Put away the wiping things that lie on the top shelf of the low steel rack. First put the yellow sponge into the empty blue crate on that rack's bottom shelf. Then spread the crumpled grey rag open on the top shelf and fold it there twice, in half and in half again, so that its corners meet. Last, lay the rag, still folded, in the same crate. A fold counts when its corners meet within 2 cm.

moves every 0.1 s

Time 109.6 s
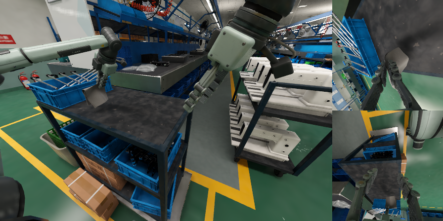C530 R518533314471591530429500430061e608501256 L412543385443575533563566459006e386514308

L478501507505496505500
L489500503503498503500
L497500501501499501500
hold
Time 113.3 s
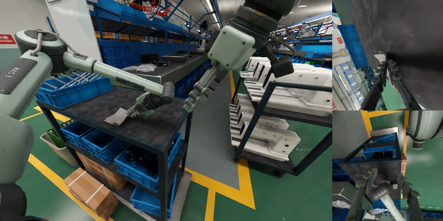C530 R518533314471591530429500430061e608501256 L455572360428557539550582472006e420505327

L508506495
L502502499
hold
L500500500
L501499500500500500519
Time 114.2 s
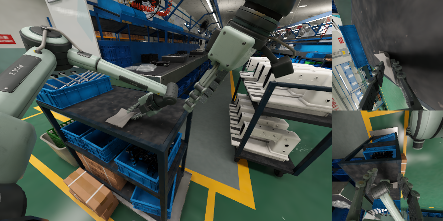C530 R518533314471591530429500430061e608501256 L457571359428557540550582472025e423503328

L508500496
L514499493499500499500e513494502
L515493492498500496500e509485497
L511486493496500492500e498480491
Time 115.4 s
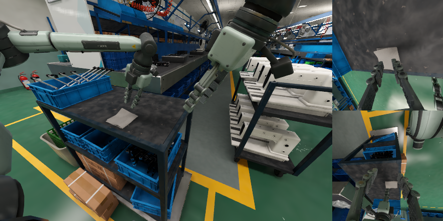C530 R518533314471591530429500430061e608501256 L458554357462590520579543456025e401501316

L481495504492500486500
L480497504493500486511
L480498504493500486500
L480498503492500486514
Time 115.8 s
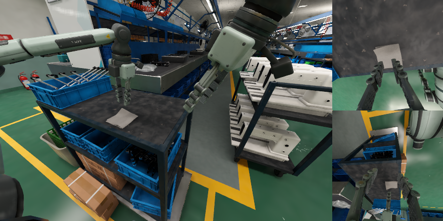C530 R518533314471591530429500430061e608501256 L449552358483598509586519452025e389510309

L480499503492500487500
L482500503494499489500
L490500502497499494500
L497500500499500498500
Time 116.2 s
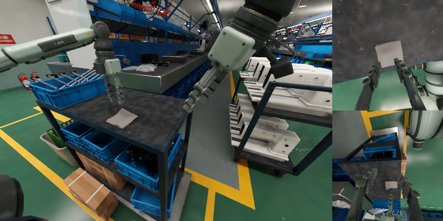C530 R518533314471591530429500430061e608501256 L442552360500600500588500452039e383516304

L500500500
hold
hold
hold
L500510498500500501486
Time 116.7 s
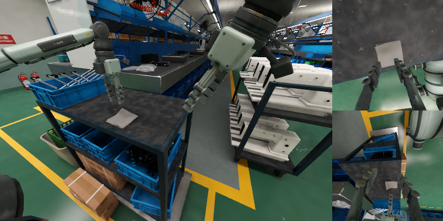C530 R518533314471591530429500430061e608501256 L442552360500600500588500452039e382516304

L500521495500500501468
L499529494
L499531494500500499462
L499528495
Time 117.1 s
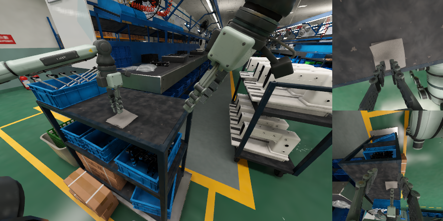C530 R518533314471591530429500430061e608501256 L441565357500600500588500452008e380521302

L500523497
L500519499
L500516499
L500509500
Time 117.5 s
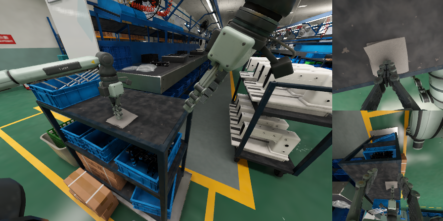C530 R518533314471591530429500430061e608501256 L441573356500600499588500452000e379524301

L500503500
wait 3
L500500500
L500502500
L500503500
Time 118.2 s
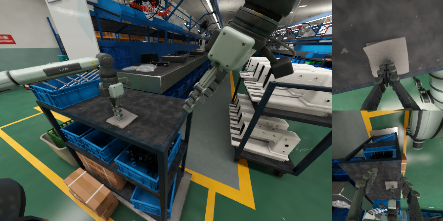C530 R518533314471591530429500430061e608501256 L441574356500600500588500452000e378524300

L500503500
hold
L498502500
L491503498500499500500
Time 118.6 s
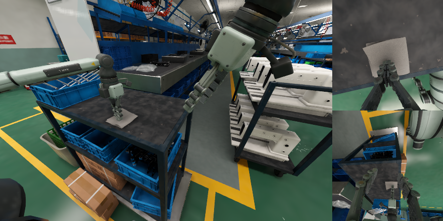C530 R518533314471591530429500430061e608501256 L441574356500600500588500452000e378524300

L483502496500498500500
L478502495499498500500
L477503495499498501500
L477503494500497501500
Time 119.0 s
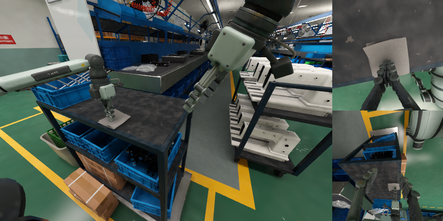C530 R518533314471591530429500430061e608501256 L432574354500600500589500455000e374528295

L477503494
L476503495500498500500
L477503495499497500500
L479503495
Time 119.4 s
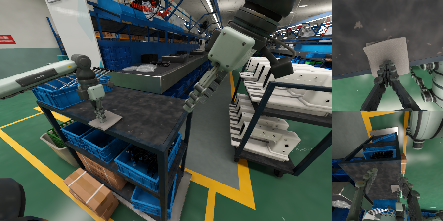C530 R518533314471591530429500430061e608501256 L422574352501600500591499458000e371534288

L481503496499498501500
L488503497
hold
hold
L499503500
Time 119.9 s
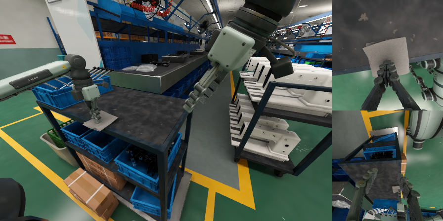C530 R518533314471591530429500430061e608501256 L418574351500600499591500459000e369536286

L499502500
L499493499500498500500
L498483499501496499510
L497478498502494497507
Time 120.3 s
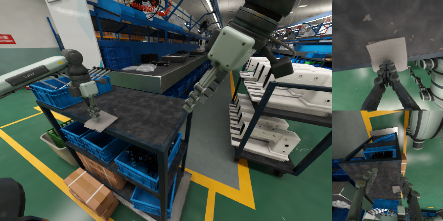C530 R518533314471591530429500430061e608501256 L418569351501600501593499463000e369536286

L495480496502491493509
L493488495503489490500
L492495495503488488511
L492498495503488487500e495523479
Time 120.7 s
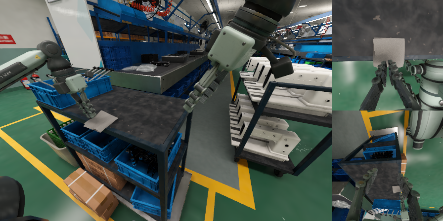C530 R518533314471591530429500430061e608501256 L415564349517598507597485479010e367541279

L493499496504488487513e496521478
L493499495504489487500e495515474
L493499495504489487505e496512474
L492499495504488487500
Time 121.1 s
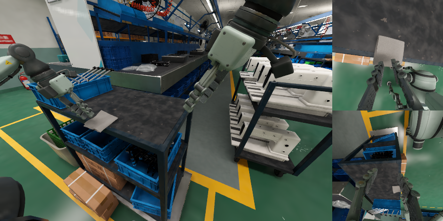C530 R518533314471591530429500430061e608501256 L411564347534592517594466495023e365549268

L493499495503488487504
L493499495503488487500
L493499495504488487505
L494500495504488487500
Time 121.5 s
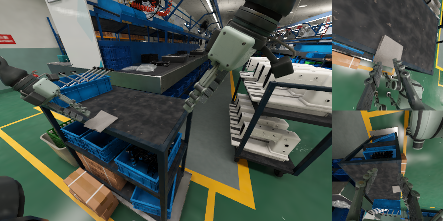C530 R518533314471591530429500430061e608501256 L408563344548582530584447510033e366558257

L494500495504488487505e508525479
L493499495504489487500
L493500494504489487506
L494500494503488487500
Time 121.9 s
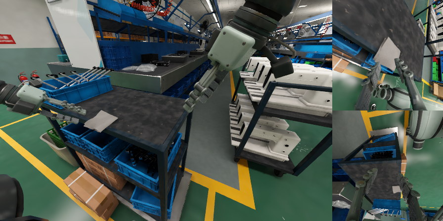C530 R518533314471591530429500430061e608501256 L405563342557569544569431520043e370569246

L494500495503488487506
L494501495504489487500
L494504495505490486500e520528480
L494508495505492485500e523530482
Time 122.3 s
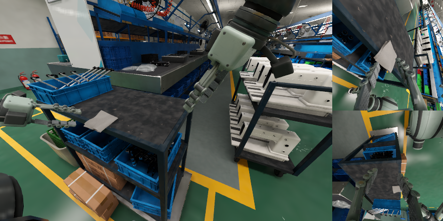C530 R518533314471591530429500430061e608501256 L402564339561553558549416525049e376579237

L495511495505494485500e518518475
L497510497505497489500e499483461
L497508498504499493500e484451455
L497508499502499494500e484448465
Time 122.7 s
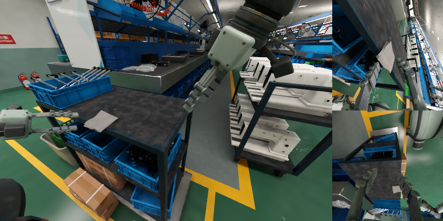C530 R518533314471591530429500430061e608501256 L401569338566539564534408521049e377574221

L496508499502498495500e489458478
L497508499503498495500e493468485
L497509498503499493500e495473488
L496514498504499490500e496477492
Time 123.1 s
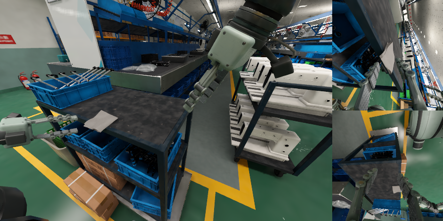C530 R518533314471591530429500430061e608501256 L399572338568529567523404518049e373558213

L495516498505498489500e498485495
L496509499503498493500e500495497
Le500499499
L501500500
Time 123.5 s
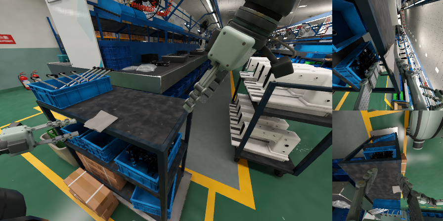C530 R518533314471591530429500430061e608501256 L398576337569521569514402515049e373554212

hold
hold
L505502505e496493504
L511503511e493490509
L513504513e493493511
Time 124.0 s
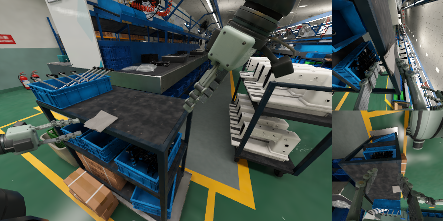C530 R518533314471591530429500430061e608501256 L401577340569521569515402515049e371552214

L512504513
L512503512
L511502510
L507502506
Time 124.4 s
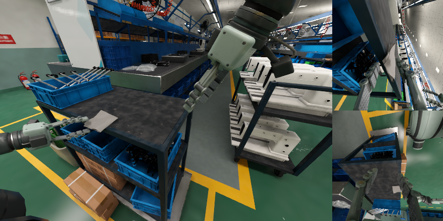C530 R518533314471591530429500430061e608501256 L406578345569521569515402515049e369551219

hold
hold
L499499500500500500460
L500500500500500500460
L500500500500500500460
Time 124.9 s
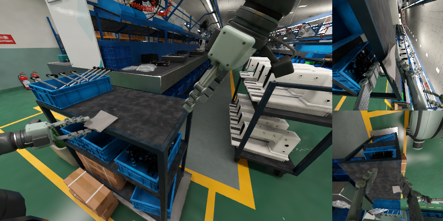C530 R518533314471591530429500430061e608501256 L407578345569521569515402515049e369551219

hold
L500500500500500500460
L500500500500500500462
hold
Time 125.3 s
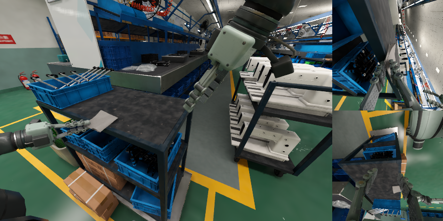C530 R518533314471591530429500430061e608501256 L407578346569521569515402515006e369551219

hold
hold
hold
hold
hold
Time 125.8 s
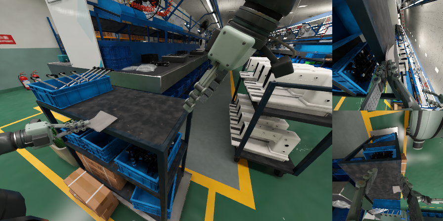C530 R518533314471591530429500430061e608501256 L407578346569520569514402514004e369552219

L497494497498501503500
L494485495497503504500
L494477495496505505500
L494472496495506505500
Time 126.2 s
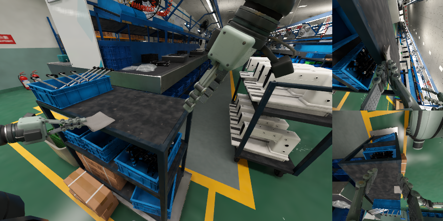C530 R518533314471591530429500430061e608501256 L405571344571527565520404518004e367544220

L495467498494507506500e493471512
L496465499494509507500e493473516
L494465499494510508500e494473519
L491467497494510508500e495475520
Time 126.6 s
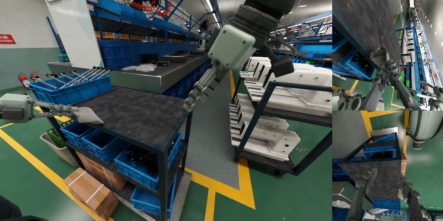C530 R518533314471591530429500430061e608501256 L402556343575541552534409524004e365531226

L483475493492510509500e496478520
L474486490491510510500
L467497487492510510500
L464506485493509509500
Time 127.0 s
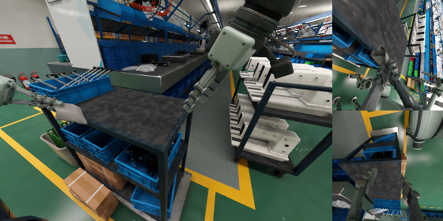C530 R518533314471591530429500430061e608501256 L391549339574558535551418528004e363522234

L470508487494507507500
L479507491495505506500
L490504495
hold
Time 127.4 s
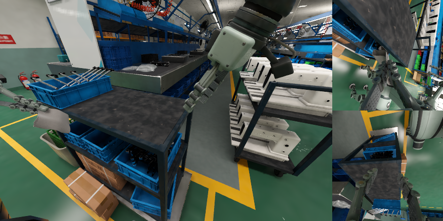C530 R518533314471591530429500430061e608501256 L382552334571566525559425529004e363519238

L499501500
hold
hold
hold
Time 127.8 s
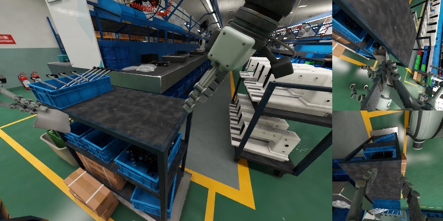C530 R518533314471591530429500430061e608501256 L381552334571566525559425529004e363519238

hold
hold
hold
hold
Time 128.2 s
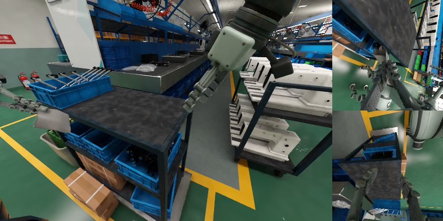C530 R518533314471591530429500430061e608501256 L381552335571566525559425529004e363519238

hold
hold
hold
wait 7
R500502500 L500502500
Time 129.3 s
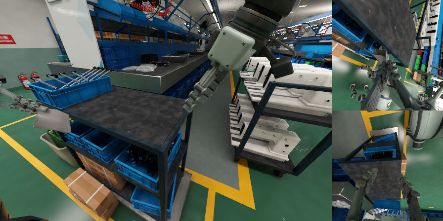C530 R518533314471591530429500430061e608501256 L381552335571566525559425529004e363519238

R500506500e500505499 L500505500e500507500
R500510500e500510499 L500510500e500513500
R500514500e500515500 L500514500e500516500
R500518500e500518500 L500518500e500517500
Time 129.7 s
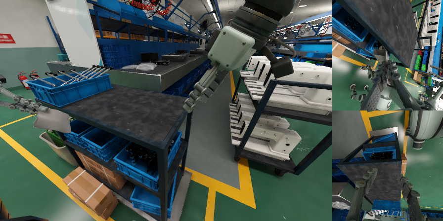C530 R518533314471591530429500430061e608501256 L381552334571566525559425529004e363520238

R500522500e501521500 L500522500e500520500
R500525500e501523500 L500525500e500521500
R500524500e501522500 L500524500e500521500
R500521500e500520500 L500521500e500520500
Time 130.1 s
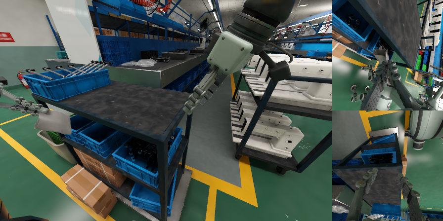C530 R518535314471591530429500430061e608502256 L381553334571566525559425529004e363520238

R500519500e500519500 L500519500500500501500e500519500
R500519500e500520500 L500519500e500519500
R500520500e500521500 L500520500e500520500
R500521500e500521500 L500521500e500521500
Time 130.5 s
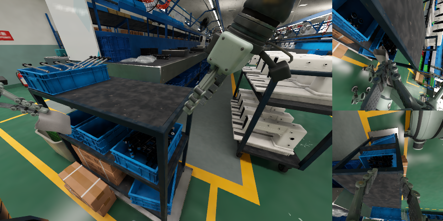C530 R518535314471591530429500430061e608502256 L381553335571566525560425529004e363520238

R500520500e500520500 L500519500e500520500
R500520500e500520500 L500520500e500520500
R500519500e500520500 L500520500e500520500
R500520500e500520500 L500520500e500520500
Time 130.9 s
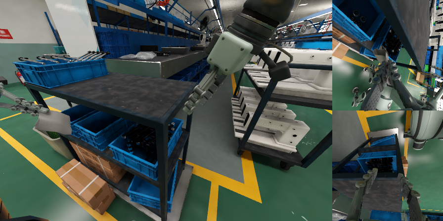C530 R518535314471591530429500430061e608502256 L381553335571566525560425529004e363520238

R500520500e500520500 L500519500e500519500
R500521500e500520500 L500520500e500520500
R500519500e500519500 L500519500e500520500
R500518500e500519500 L500518500e500519500
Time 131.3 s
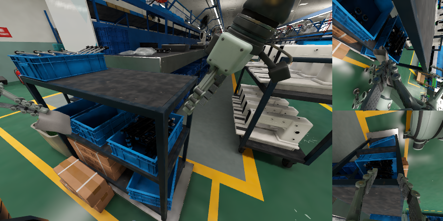C530 R518535314471591530429500430061e608502256 L381553335571566525559425529004e363520238

R500518500e500519500 L500519500e500519500
R500520500e500519500 L500520500e500519500
R500518500e500518499 L500518500e500518500
R500519500e500520499 L500519500e500519500
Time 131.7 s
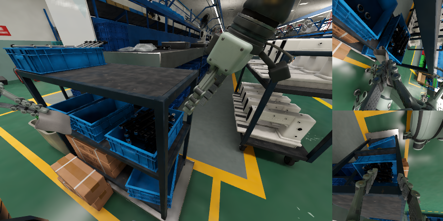C530 R518535314471591530429500430061e608502256 L381553335571566525560425529004e363520238

R500521500e500522500 L500522500e500521500
R500522500e500522500 L500522500e500522500
R500522500e500522500 L500521500e500522500
R500521500e500521500 L500520500e500522500
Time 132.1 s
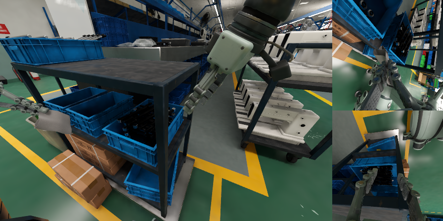C530 R518534314471591530429500430061e608501256 L381553335571566525560425529004e363520238

R500518500e500520500 L500518500e500520500
R500513500e499517500 L500514500e500518501
R500509500e499511500 L500510500e500513501
R500505500 L500505500
